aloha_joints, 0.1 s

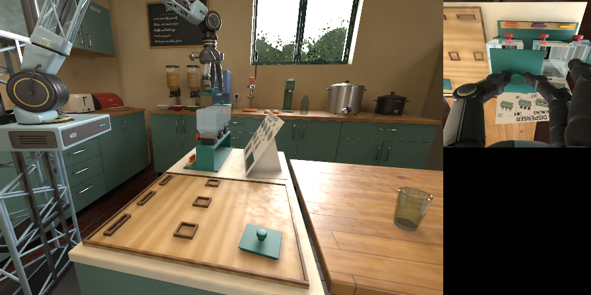R joints -16 20 7 94 -3 66 -47, 663 237 399, 0 -1 -100, 32 95 -1, 18, tips 0 -22 175, 30 95 176, 0 19 177, -30 96 176. Torso joints 495. Base. Camera 651 -780 394, 7 96 -28, 100 -7 1
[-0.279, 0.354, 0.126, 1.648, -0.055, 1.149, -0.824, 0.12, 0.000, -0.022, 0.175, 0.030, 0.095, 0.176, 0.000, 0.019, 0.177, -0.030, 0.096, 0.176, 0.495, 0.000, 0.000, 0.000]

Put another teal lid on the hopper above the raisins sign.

[-0.334, 0.420, 0.141, 1.515, -0.067, 1.215, -0.762, 0.02, 0.000, 0.002, 0.164, 0.030, 0.096, 0.176, 0.000, -0.018, 0.158, -0.030, 0.096, 0.176, 0.494, 0.000, 0.000, 0.000]
